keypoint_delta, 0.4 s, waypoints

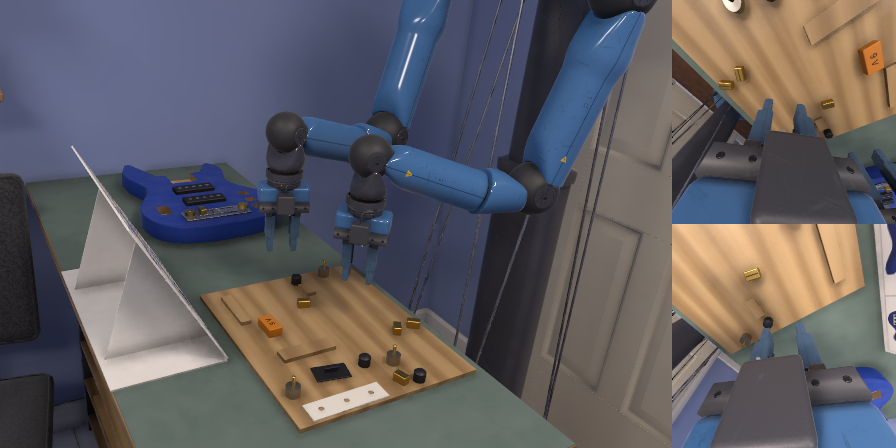R -67 541 1144, 0 100 0, -98 0 -19, 34. L 81 543 1040, -1 100 0, -98 -1 20, 32. Base. Camera 652, 3 40 92, 100 -7 0

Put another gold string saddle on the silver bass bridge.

R497501503501500498501500499 L497500503501500498501500498 B492526535
